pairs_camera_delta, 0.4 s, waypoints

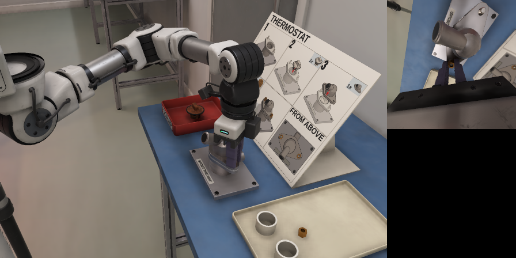R 88 65 745, 1 82 58, 51 -50 70, 14. Camera 568, 0 -81 -58

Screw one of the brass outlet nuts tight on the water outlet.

position x=+0 y=+0 z=+0 rotation rx=+0.0 ry=+0.6 rz=+0.4 grip=+15
